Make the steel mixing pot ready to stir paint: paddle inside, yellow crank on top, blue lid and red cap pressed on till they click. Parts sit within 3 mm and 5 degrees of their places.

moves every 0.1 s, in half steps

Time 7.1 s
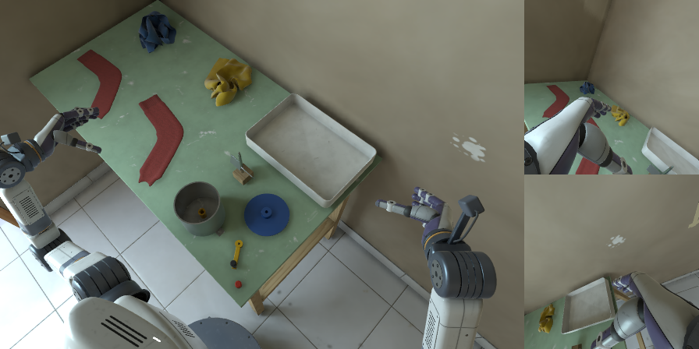C562 R564669318445547569583542537096t515488623i521606624m504606625r487607622l472604602e565700222 L384682378585547524522510403096t515512623i521394624m504394625r487393622l472396602e339742317

hold
R500496500 L500496500
R500488500e500488500 L500488500e500488500
R500476500e500474500 L500476500e501476498
R500462500e501462498 L500462500e501462498
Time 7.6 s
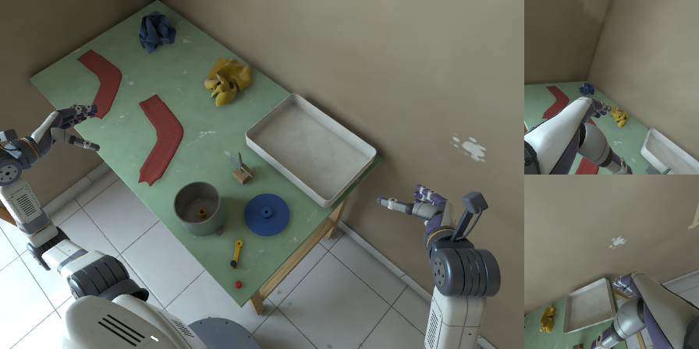C562 R564666319445547569583542537096t515488623i521606624m504606625r487607622l472604602e565698223 L384679378585547524522510403096t515512623i521394624m504394625r487393622l472396602e339739317

R501452498e500454500 L500452500e499454502
R500442500e500446504 L500442500e497444507
R500448500e498450504 L500448500e497450505
R500456500e499456502 L500456500e499456502
R500458500e500458500 L500458500e500458500
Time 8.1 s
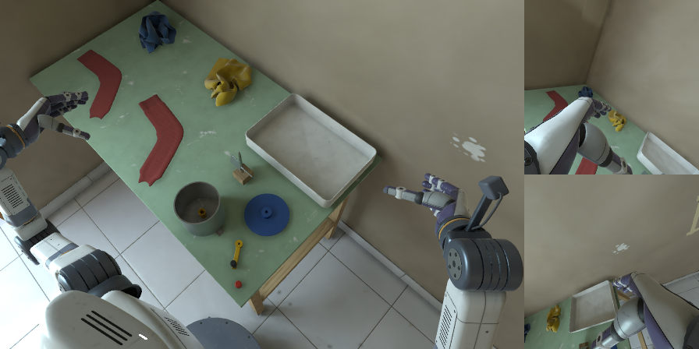C562 R564654318445547569583542537096t515488623i521606624m504606625r487607622l472604602e565686223 L384667378585547524522510403096t515512623i521394624m504394625r487393622l472396602e339727318

R500460500e500458500 L500460500e501460498
R500458500e500458500 L500458500e501458498
R500458500e500458500 L500458500e501458498
R500456500e500456500 L500456500e500456500
R500458500e500458500 L500458500e500458500
